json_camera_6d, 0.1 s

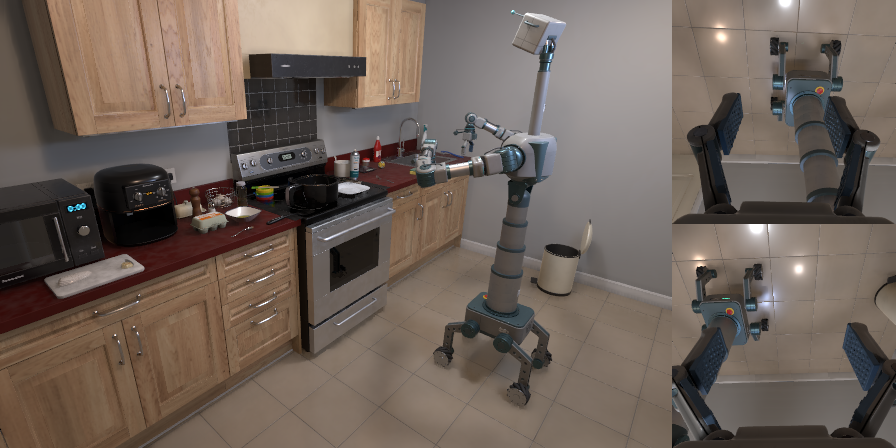R 841 -454 2521, 1 93 36, 67 -27 69, 96. L 503 -216 2171, 1 93 37, 67 -28 68, 70. Base. Camera 1649, 0 -93 -36
{"right": {"position": [0.841, -0.454, 2.521], "rotation": [-0.738, -0.240, 0.631, 0.675, -0.271, 0.686], "gripper": 0.096}, "left": {"position": [0.503, -0.216, 2.171], "rotation": [-0.738, -0.242, 0.630, 0.675, -0.275, 0.685], "gripper": 0.070}, "base": [0.000, 0.000, 0.000]}

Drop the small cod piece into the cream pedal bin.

{"right": {"position": [0.841, -0.454, 2.523], "rotation": [-0.738, -0.241, 0.631, 0.675, -0.268, 0.687], "gripper": 0.096}, "left": {"position": [0.502, -0.216, 2.173], "rotation": [-0.738, -0.240, 0.631, 0.675, -0.273, 0.686], "gripper": 0.070}, "base": [-0.009, 0.006, 0.022]}
